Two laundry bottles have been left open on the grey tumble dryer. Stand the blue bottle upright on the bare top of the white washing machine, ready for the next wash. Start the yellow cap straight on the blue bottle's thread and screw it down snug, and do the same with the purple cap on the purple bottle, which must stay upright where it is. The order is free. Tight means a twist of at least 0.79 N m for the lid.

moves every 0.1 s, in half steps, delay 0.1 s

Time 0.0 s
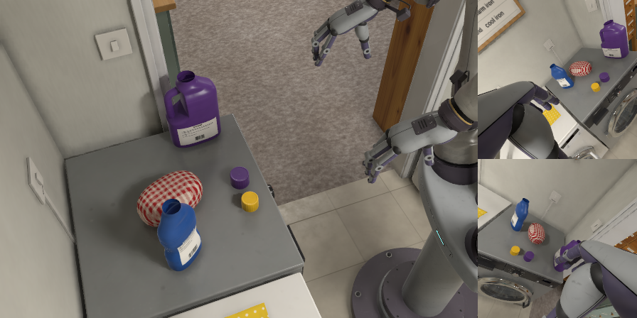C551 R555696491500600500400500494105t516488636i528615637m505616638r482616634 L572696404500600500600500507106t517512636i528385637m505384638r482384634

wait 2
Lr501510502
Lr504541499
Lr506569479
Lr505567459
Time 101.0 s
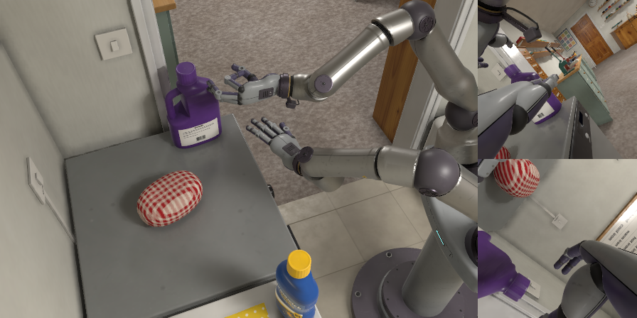C551 R479713495424493565435496424081t516502636i527600638m506600637r489530588 L514773476470587539552549430034t561386582i533341605m506330611r478340606

hold
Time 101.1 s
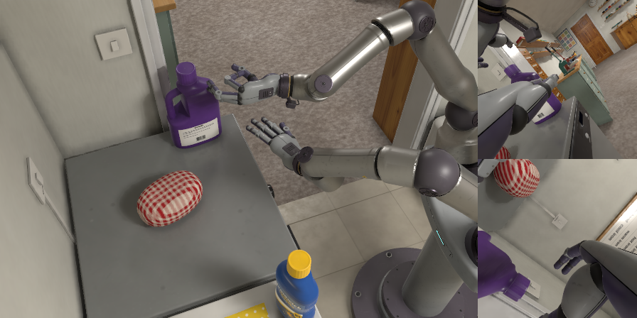C551 R479713495424493565435496424081t516502636i527600638m506600637r489530588 L514773476470587539552549430034t561386582i533341605m505330611r478340606

done
